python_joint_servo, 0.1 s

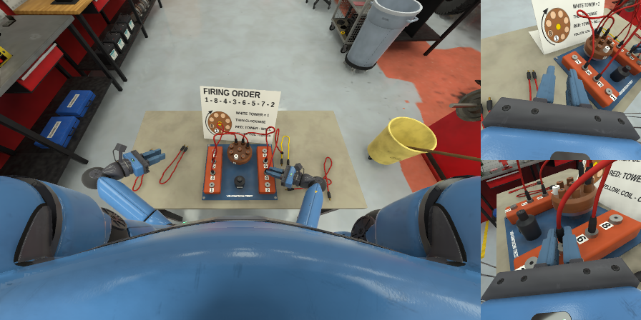R joints 28 -12 94 -105 91 -99, 410 -146 91, 41 88 -25, 91 -42 0, 14. L joints 53 -1 115 67 -105 110, 431 349 223, 66 -61 -44, -68 -73 0, 23. Torso joints 806. Base. Head 0 63. Camera 93 1 832, 45 0 -89, 0 -100 0
right.servo_j([0.487, -0.208, 1.637, -1.825, 1.586, -1.721])
right.gripper.move(0.014)
left.servo_j([0.920, -0.013, 2.002, 1.178, -1.832, 1.913])
left.gripper.move(0.023)
torso.move(0.806)
base.move(0.000, 0.000, 0.000)
head.move(0.000, 1.099)

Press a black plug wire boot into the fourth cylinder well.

right.servo_j([0.475, -0.201, 1.626, -1.836, 1.572, -1.719])
right.gripper.move(0.000)
left.servo_j([0.916, -0.011, 1.999, 1.175, -1.829, 1.914])
